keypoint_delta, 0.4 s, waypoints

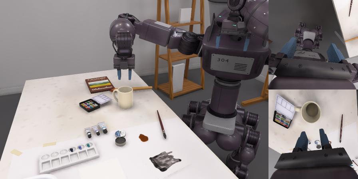R -48 373 922, -1 99 10, 100 1 -3, 37. L 400 216 854, 0 100 0, -90 0 44, 94. Camera 562, 0 43 90, 100 1 0

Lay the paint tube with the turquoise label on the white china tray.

R439577359489498498485498533 L500500500
